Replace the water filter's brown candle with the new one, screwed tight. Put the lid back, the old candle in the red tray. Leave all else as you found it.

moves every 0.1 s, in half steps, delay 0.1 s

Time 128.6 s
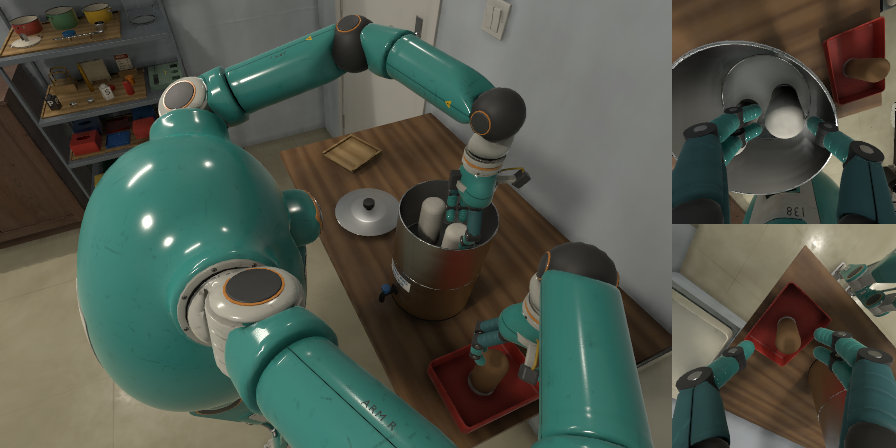C547 R567643310500600500409500541066t500458645i512541647m488541647e532575245 L557628366500600500515500401050t500534646i512467646m488467646e510567424

L500500500500408500500
L500500500500408500500
L498502499500408500500
L498500499500406500500
L500500500500406500500e492478493
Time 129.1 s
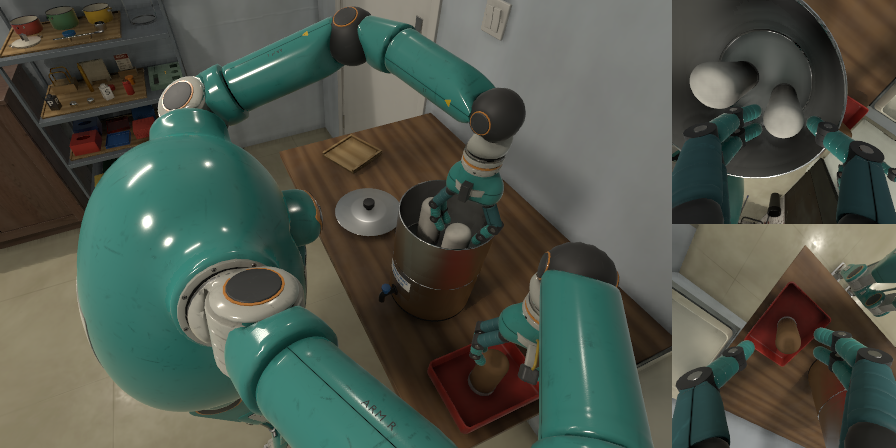C547 R567643310500600500409500541066t500458645i512541647m488541647e532575245 L557628366500600500586500449050t500534646i512467646m488467646e509563423

L498502499500408500500
L498504499500408500500
L500504500500410500500
L500504500500420500500
L500504500500434500500
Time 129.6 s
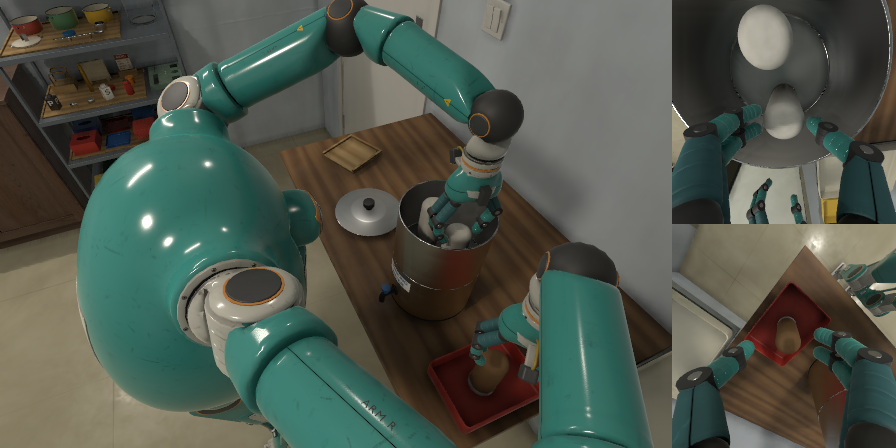C547 R567643310500600500409500541066t500458645i512541647m488541647e532575245 L557629366500600500595500531050t500534646i512467646m488467646e507559421

L500504500500450500500
L500504500500466500500
L500504500500482500500
hold
hold
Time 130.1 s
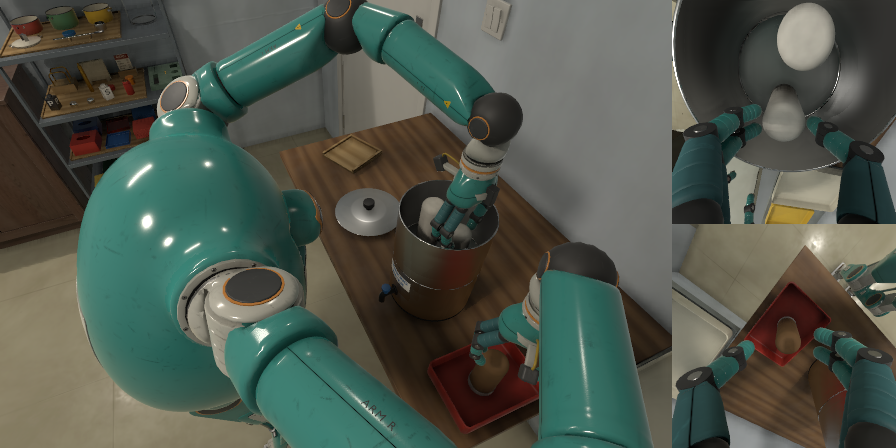C547 R567643310500600500409500541066t500458645i512541647m488541647e532575245 L557630366500600500583500556050t500534646i512467646m488467646e507558420

Lt500496500i500504500m500504500
Lt500495500i500505500m500505500
Lt500495500
Lt500500499i500505500m500505500
Lt500494498i500504499
Lt500480494i500513497m500513497
Lt500468488i500522493m500522493
Lt500465485i500525491m500525491
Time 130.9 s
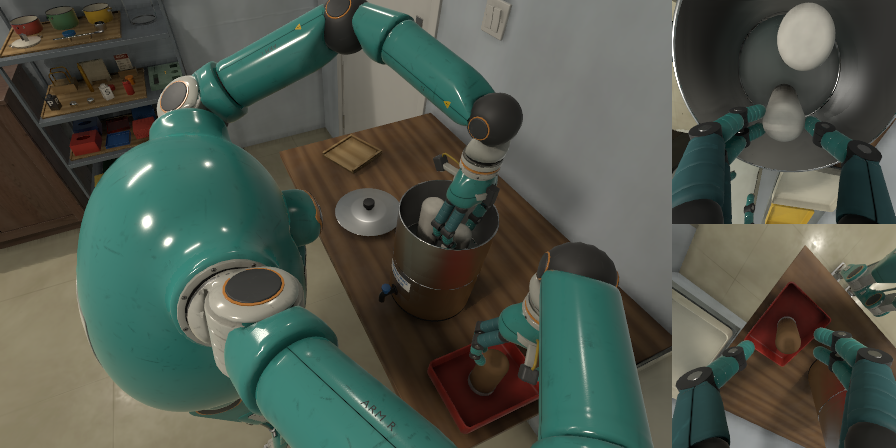C547 R567643310500600500409500541066t500458645i512541647m488541647e532575245 L557630366500600500583500556040t500530645i512473646m488472647e507558420

Li500527490m500527490
hold
Lt500467486
Li500526491
hold
L498500499500502500500
L498500499500512500500
L500500500500524500500
L500500500500540500500
L498500499500554500500
